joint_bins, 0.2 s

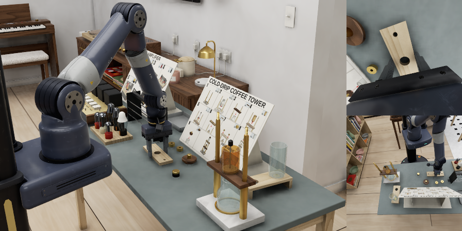R joints -11 63 90 0 26 118, 488 80 19, 0 0 -100, -95 30 0, 55. Torso joints 573. Base. Camera -497 -1098 762, 63 69 -36, 73 -68 -2

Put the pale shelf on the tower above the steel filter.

128 120 131 128 133 128 105 128 128 128 128
